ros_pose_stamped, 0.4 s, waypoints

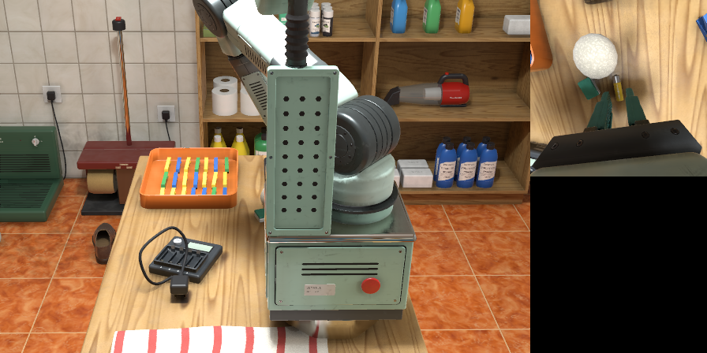R 329 75 39, 21 1 -98, 5 -100 0, 27. Camera -1176 155 914, 89 -2 -46, -2 -100 1
pose: {position: {x: 0.3295, y: 0.0746, z: 0.0395}, orientation: {x: -0.994, y: -0.026, z: -0.104, w: 0.003}}
gripper: {position: 0.0270}

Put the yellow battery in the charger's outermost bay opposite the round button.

pose: {position: {x: 0.3321, y: 0.0750, z: 0.0184}, orientation: {x: -0.994, y: -0.026, z: -0.104, w: 0.003}}
